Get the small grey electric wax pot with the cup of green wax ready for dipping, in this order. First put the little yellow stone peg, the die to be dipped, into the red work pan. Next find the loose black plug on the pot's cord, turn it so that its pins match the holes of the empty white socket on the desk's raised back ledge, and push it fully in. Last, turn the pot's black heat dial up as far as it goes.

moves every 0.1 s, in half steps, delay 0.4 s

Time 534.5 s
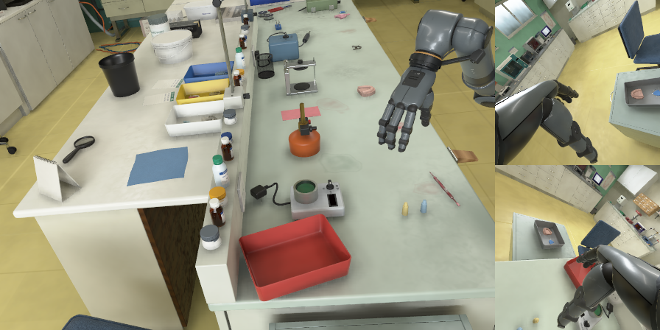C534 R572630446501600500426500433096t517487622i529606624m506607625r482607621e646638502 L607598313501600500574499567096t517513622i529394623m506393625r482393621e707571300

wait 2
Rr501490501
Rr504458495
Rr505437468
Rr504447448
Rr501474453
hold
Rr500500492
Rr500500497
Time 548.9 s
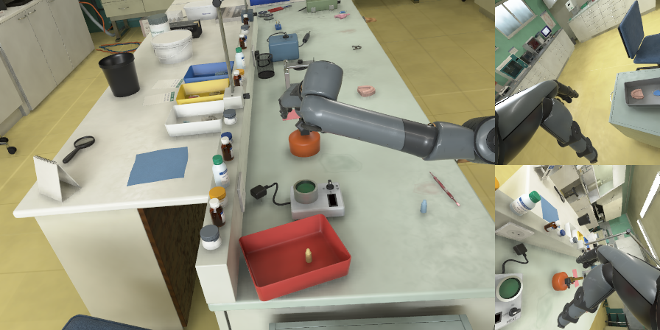C534 R517630479527585544432484571096t517487622i529605624m506606625r487540566e601624423 L607598313501600500574499567096t517513622i529394623m506393625r482393621e707571300

R502496496
hold
hold
R500502500
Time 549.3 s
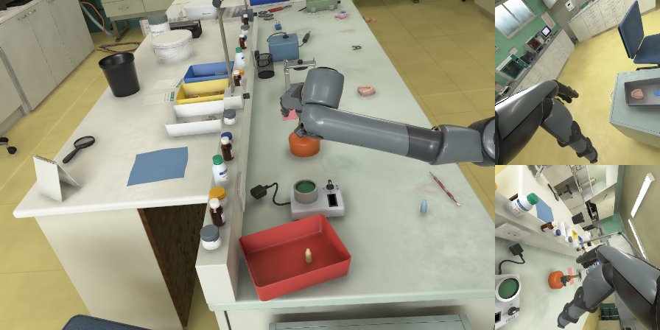C534 R517628475528583548434480573096t517487622i529605624m506606625r487540566e602622419 L607598313501600500574499567096t517513622i529394623m506393625r482393621e707571300

R500508500e501508502 L500506500e500506500
R500518500e500520500 L500518500e500518500
R500530500e500532500 L500530500e500532500
R500540500e500540500 L500540500e502540499
R500550500e503546500 L500550500e502544496
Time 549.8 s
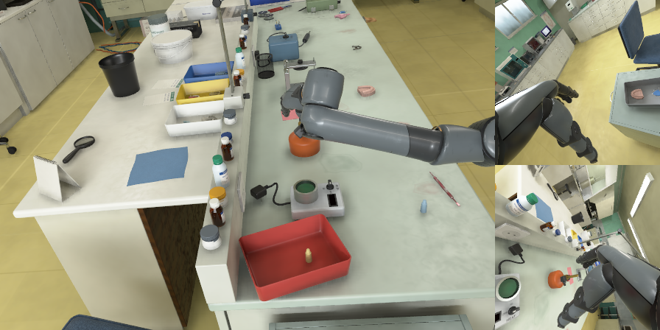C534 R517628475528583548435479573096t517487622i529605624m506606625r487540566e602622418 L607598314501600500575499567096t517513622i529394623m506393625r482393621e707571300

R500546500e502544499 L502546499e500542497
R500542500e500542500 L502542499e502542499
R500540500e500542500 L500542500e500542500
R500540500e500542500 L500542500e500542500
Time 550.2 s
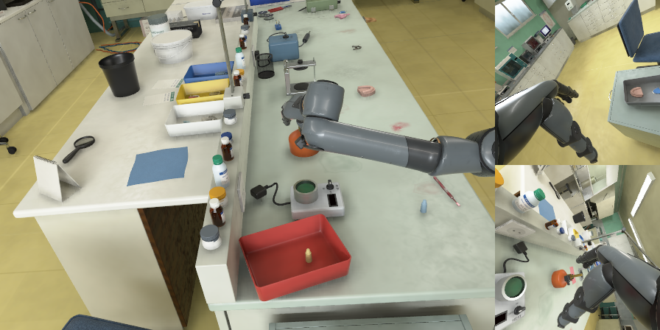C534 R517634475528583548435479573096t517487622i529605624m506606625r487540566e602628418 L607604314501600500575499567096t517513622i529394623m506393625r482393621e707577300

R500540500e500542500 L500540500e500540500
R500540500e500542500 L501540502e500540500
R500542500e502542499 L501542502e500542500
R500542500e502544499 L502544499e500544500
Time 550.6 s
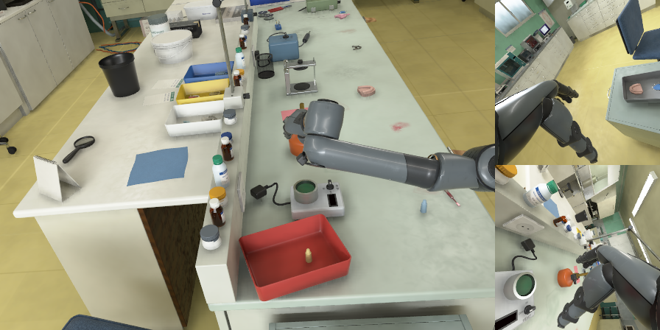C534 R517644475528583548435479573096t517487622i529605624m506606625r487540566e602638418 L607615313501600500575499567096t517513622i529394623m506393625r482393621e707586299

R502542499e500544500 L502542499e500544500
R500540500e500542500 L500540500e500542500
R500542500e500542500 L500540500e500542500
R500538500e500540500 L500538500e498540501
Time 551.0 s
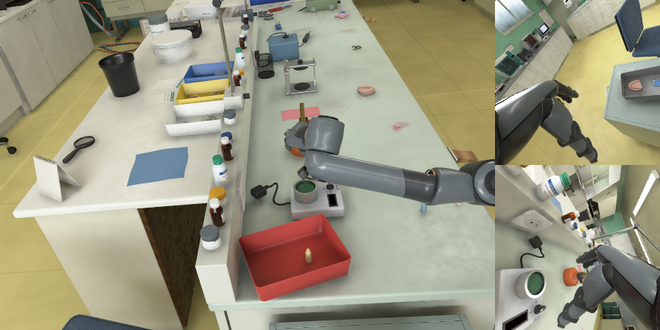C534 R517655475528583548435479573096t517487622i529605624m506606625r487540566e602647418 L607625314501600500575499567096t517513622i529394623m506393625r482393621e707596299

R500528500e499534498 L500528500e498536504
R500512500e499520498 L500514500e498520501
hold
hold
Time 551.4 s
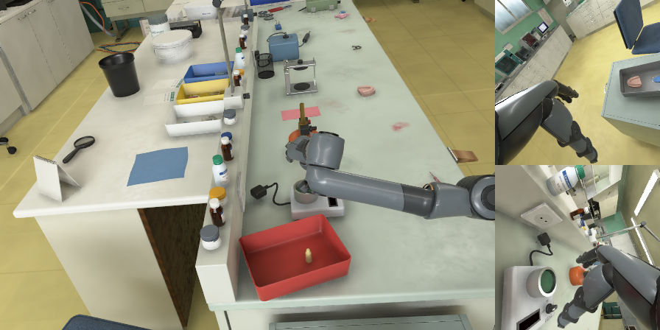C534 R517664475528583548435479573096t517487622i529605624m506606625r487540566e602657418 L607634313501600500575499567096t517513622i529394623m506393625r482393621e707605299

hold
L500502500
R500502500
R500508503500496497500t500502501i500499501m500499500
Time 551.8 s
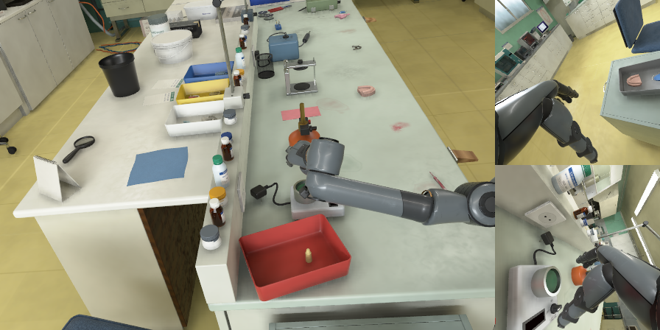C534 R517666475528583548435479573096t517487622i529605624m506606625r487540566e601661418 L607637313501600500574499567096t517513622i529394623m506393625r482393621e707610300

R496520508501492492500t500506502i500497501m500497500r500500498
R492536512500486487500t500504501m500496499r500500501
R487548516499480483500t500508502i500496501m500495500r500500499
R488554514500482484500t500501500i500499500m500499500r500500501
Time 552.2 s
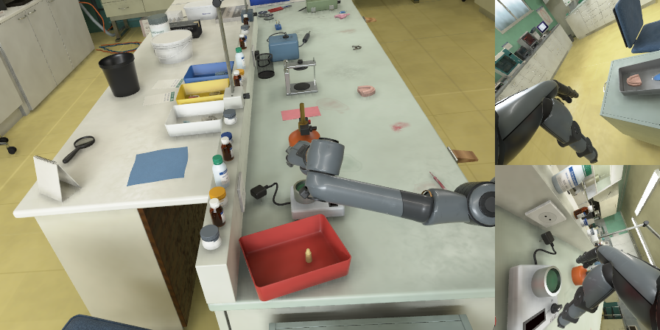C534 R517667475528583548435479573096t517487622i529605624m506606625r487540566e602661418 L607637313501600500574499567096t517513622i529394623m506393625r482393621e707610300

R493554511500488490500t500499500m500499500
R497548505t500504500i500497500m500496500
R498542501502498499500t500505500i500496500
R500530500i500496500m500495500
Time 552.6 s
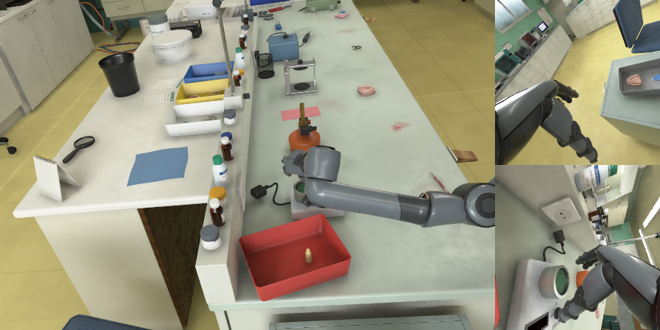C534 R515675478531580552425487565090t517494624i528600625m506602625r487540566e602663420 L607637313501600500574499567096t517513622i529394623m506393625r482393621e707610300

R502514499500500500500t500503500i500497500m500495500
R502502499t500504500i500496500m500495500
Rt500504500m500495500
Rt500504500i500497500m500495500
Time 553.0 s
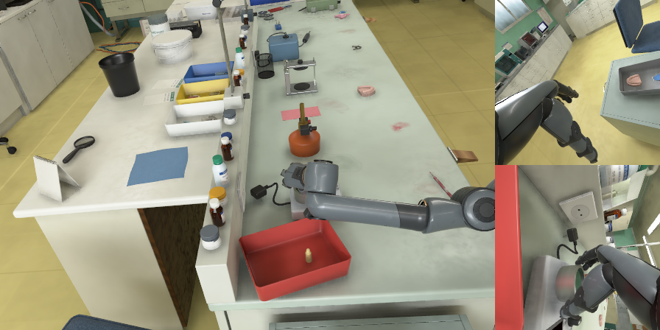C534 R514685479532578554422490561083t517498624i528597625m506598625r487540566e603668422 L607637313501600500574499567096t517513622i529394623m506393625r482393621e707610300

Rt500504500i500497500m500495500
Rt500504500i500497500m500495500
R500500500t500504500i500497500m500495500
Rt500499500i500497500m500495500
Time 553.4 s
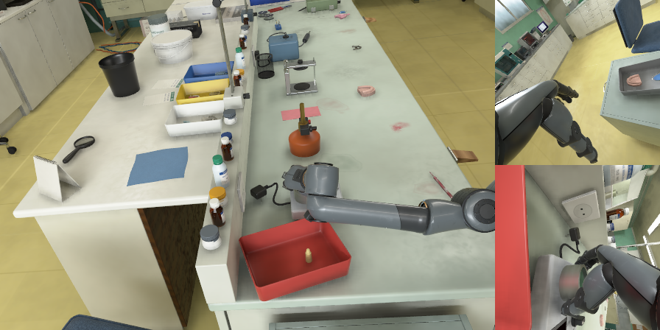C534 R514686479532578553422490562074t517502624i528593625m506592625r487540566e603669422 L607637313501600500574499567096t517513622i529394623m506393625r482393621e707610300

Ri500497500m500495500
Ri500496500m500495500
Rm500499500
Ri500496500
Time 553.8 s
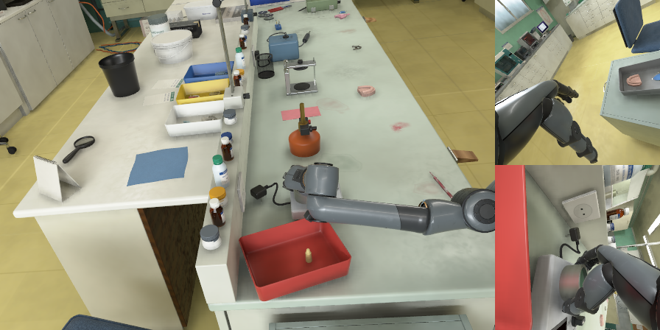C534 R514686479532578553422490562067t516505624i527590625m506586625r487540566e603669422 L607637313501600500574499567096t517513622i529394623m506393625r482393621e707610300

Ri500496500
Ri500496500
R500496500t501506500i500498500m500496499
R500490500t501519499i499492499m500490498r500500498
R502482499t502532497i499486499m500485497r500500497
R502478499t502533496i499484498m500485496
R499482498t502533494i498480497m500483496r500500497
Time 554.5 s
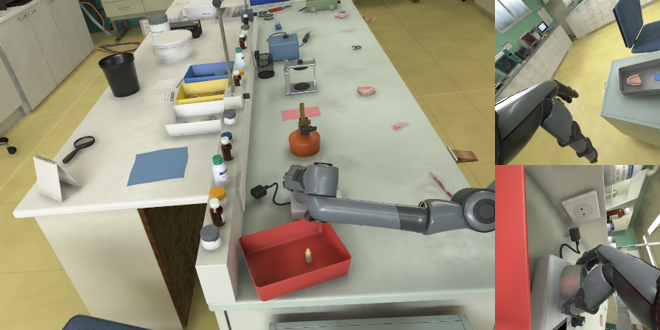C534 R514686479532578553422490562065t516503624i527584625m506584625r487540566e603669422 L607637314501600500575499567096t517513622i529394623m506393625r482393621e707610300

R500488500t502530493i498476496m500485496r500500497
Rt502530493m500486497
Ri498476496r500500497
Rm500489497
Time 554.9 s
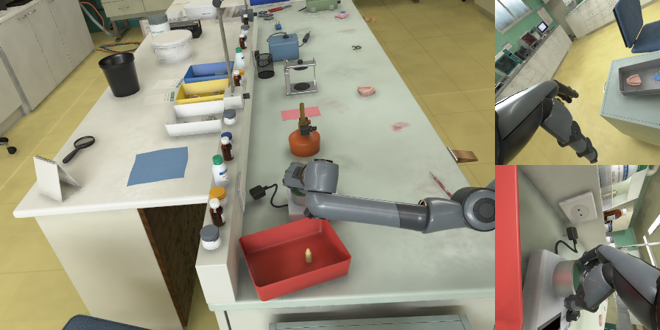C534 R514684479532578553422490562051t517512624i527583625m506576623r487540564e603668422 L607637314501600500574499567096t517513622i529394623m506393625r482393621e707610300

hold
R503492500500498500500t502531494r500501498
R505488503500494500500
R508486507500490500500
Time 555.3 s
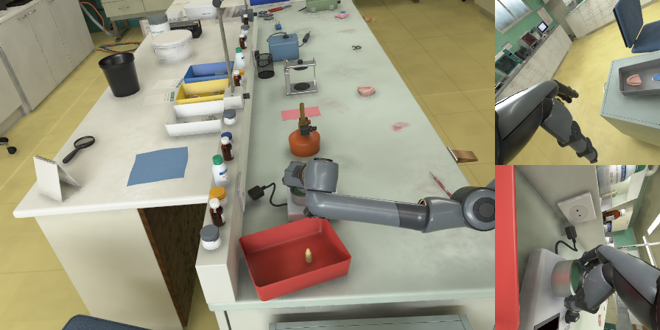C534 R514683479532578553422490562049t517512623i527582625m506573624r487540561e602667422 L607637314501600500574499567096t517513622i529394623m506393625r482393621e707610300

R512488511500482500500r500501499
R515490516498476501500e517522473
R519492518497472500500e520522471
R518494519500470500500m500492498r500501499e518520475
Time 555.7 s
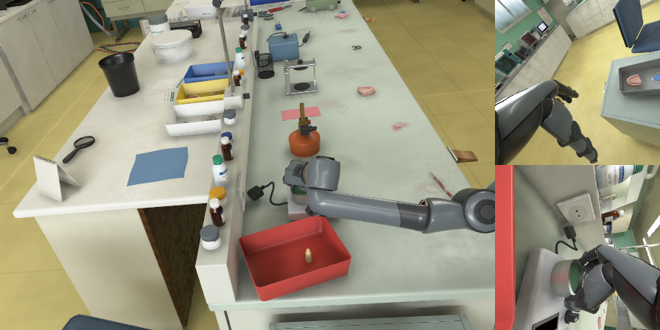C534 R514682480530578555420489559048t517512623i527582625m506572623r487541558e603668421 L607637314501600500574499567096t517513622i529394623m506393625r482393621e707610300

R516494520502470499500
R513494520500470500500
R513494520500470500500
R511496520499470498500
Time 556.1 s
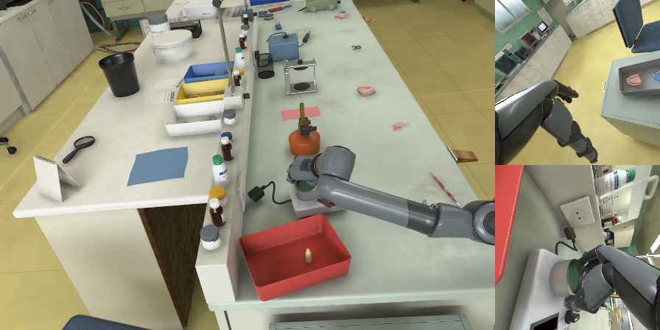C534 R517681483519579559410490543047t517512623i527581625m506571623r487542557e607673416 L607637314501600500574499567096t517513622i529394623m506393625r482393621e707610300

R508496519499470498500
R505494519500470500500
R502494519500470500500
R499494518500470500500
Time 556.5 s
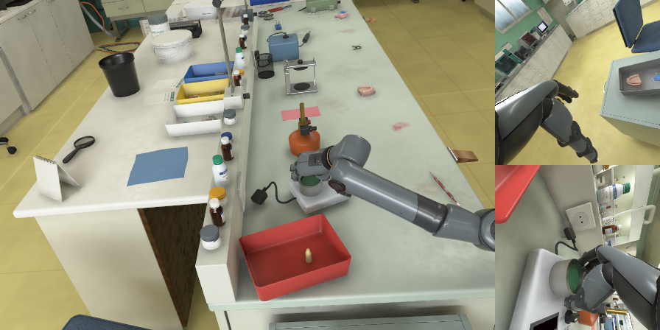C534 R519681488505578562403490521047t517512624i527581625m506571623r486543556e610676413 L607637314501600500575499567096t517513622i529394623m506393625r482393621e707610300

R498494520500470500500
R495494519498470501500
R492498516497470500500t503528493i498475495m500487497
R488504517500468500500t502515495i499489498m500486497e486488527
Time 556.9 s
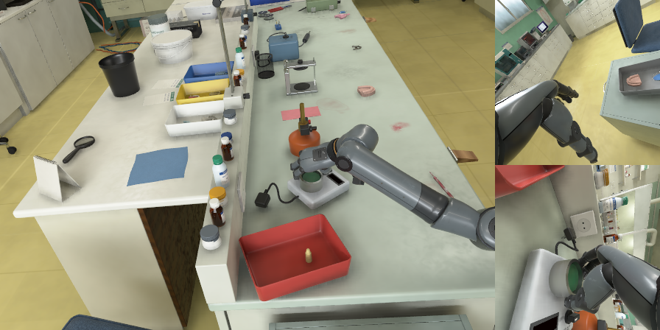C534 R519681493491578561401490498047t517512624i527581625m506571623r486543556e609676413 L607637314501600500574499567096t517513622i529394623m506393625r482393621e707610300

R487506518500468500500t501510496i499493499m500487497e484486531
R484502518498470501500t499485506i501508504m500506504r500497510
R482498517498470501500t499488506i500504503m500504505
R480498516498470501500t499490506i500503503m500503505
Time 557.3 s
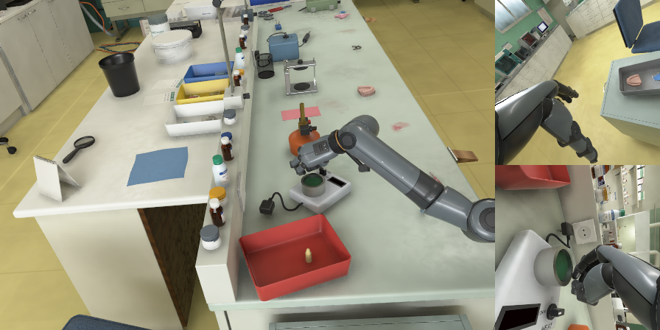C534 R517680497477578558404490476000t518544617i525557620m506559621r486543556e607674418 L607637313501600500574499567096t517513622i529394623m506393625r482393621e707610300

R477500516498468501500t499499502i500498501
R476498514498468501500t500503501i500496500m500495500
R474498513500470500500t500505500i499494500m500495499
R472498512501470502500t500505500
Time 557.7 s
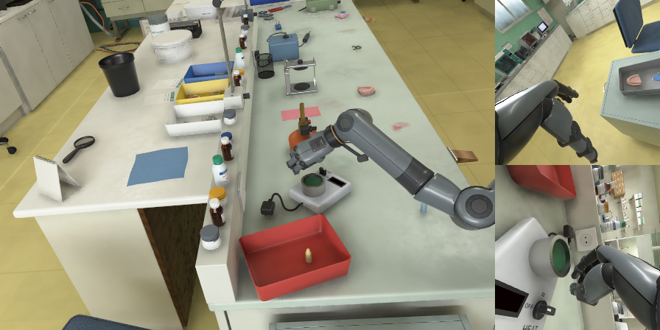C534 R513681501464578551412490454008t517535622i525561624m506558624r487540565e603671425 L607637313501600500574499567096t517513622i529394623m506393625r482393621e707610300

R470498511500470503500t500505500i500495500
R470496511498470501500t500504500i500496500m500499500
R472496510498472501500t501511496i499493498m500494498r500500499
R475496507500476503500t503523489i499487494m500488494r500500497
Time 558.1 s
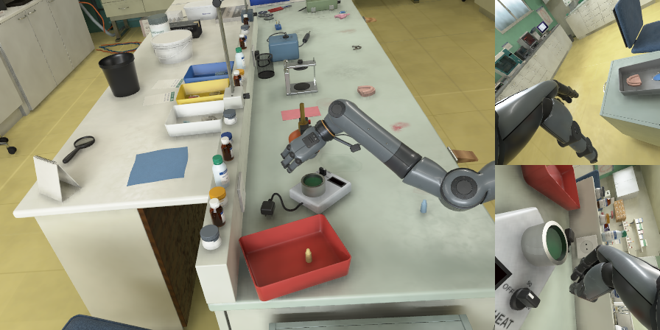C534 R507681503454579541425490435001t517537624i524556625m506553624r487540566e600666437 L607637314501600500575499567096t517513622i529394623m506393625r482393621e707610300

R481496505500482503500t504531484i499483492m500485492
R488498502500490500500t504529485r500500497
R496498501500496500500r500500497
Rm500489493r500500497
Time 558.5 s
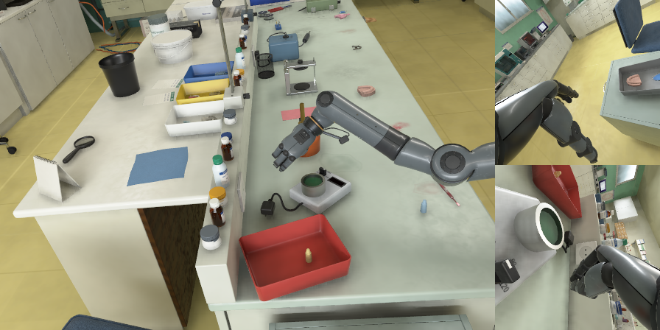C534 R500681505446579530441490420000t517542623i524552625m506550624r487540566e599659451 L607637314501600500575499567096t517513622i529394623m506393625r482393621e707610300

Rr500500497
Rr500500497
R500488500t504523488i499486493m500491494r500500499
R500464500t502508495i500496497m500502498r500500503
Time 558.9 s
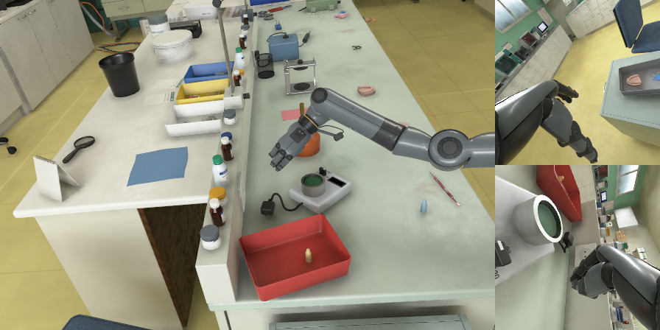C534 R498681506444578526446490416000t517545622i524552625m506548623r487540562e600653459 L607637313501600500575499567096t517513622i529394623m506393625r482393621e707610300

R505452496497508500500t501496500i500502499m500507500r500500506e493484482
R514456489494522499500t500485502i501511501m500512501r500500507e486504450
R519472479492536496500t500490502i500505500m500508502e489530422
R523488474489548496500t500488502i501509501m500511502
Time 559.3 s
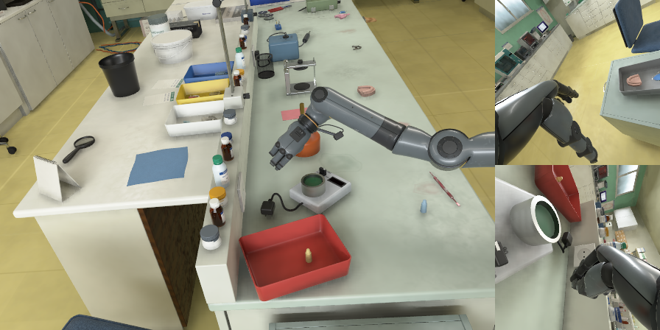C534 R498679506444578526446490416000t517545622i524553625m506548623r487540559e600653459 L607637314501600500574499567096t517513622i529394623m506393625r482393621e707610300

R526496472488556497500t500495500i500503500m500505501
R529500472486558496500t500491500i501508500m500509500
R529500472486558496500t500488500i501511500m500512500
R528498470488558494500t500484500i502516500m500516500
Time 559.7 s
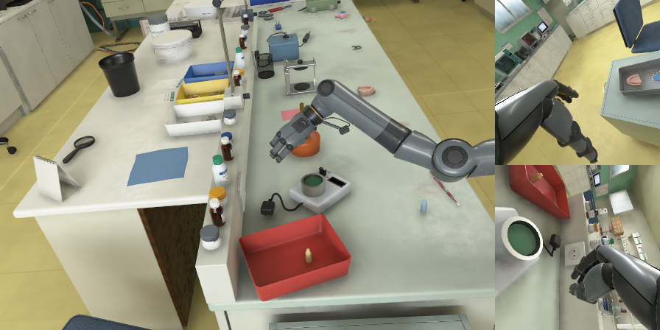C534 R501671503450580533431486429009t517534623i525560625m506559624r487540566e598654449 L607637313501600500574499567096t517513622i529394623m506393625r482393621e707610300

R528498470488558494500t500482500i502518500m500518500e514516438
R526496472489558496500t500481500i502518500m500518500e513510446
R527496473489558496500t500481500i502518500m500518500
R526496474488558497500t500483500i502517500m500518500
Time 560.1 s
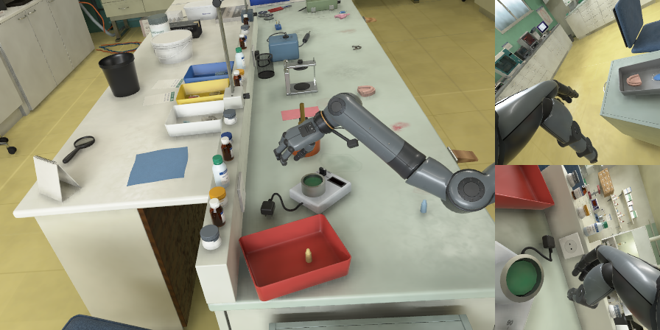C534 R507670498466584541410482461025t517526623i525568625m506568624r487540567e600663431 L607637313501600500574499567096t517513622i529394623m506393625r482393621e707610300

R526496474488556497500t500488500i501509501
R526498474488556494500t500493499i500503500
R524498476489552496500i500502500
R519498479492542496500
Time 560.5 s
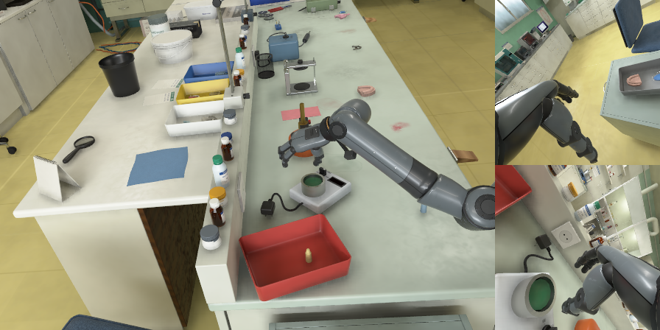C534 R514669491488590542402483510076t517501624i528593625m506593625r487540567e603665419 L607637313501600500574499567096t517513622i529394623m506393625r482393621e707610300

R514498486493532498500
R511498491496524498500
R506498495497514500500
R503498498
